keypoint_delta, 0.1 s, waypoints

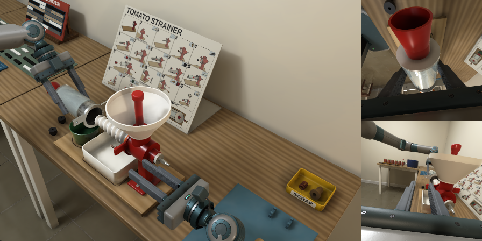R -87 670 596, -76 1 66, 66 0 76, 35. L -332 738 940, 48 77 -41, 65 -1 76, 77. Base. Camera 888, 1 65 76, 100 -2 0

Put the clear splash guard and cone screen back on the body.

R500500500500500499500499500 L534498471493501492506500507 B500500500
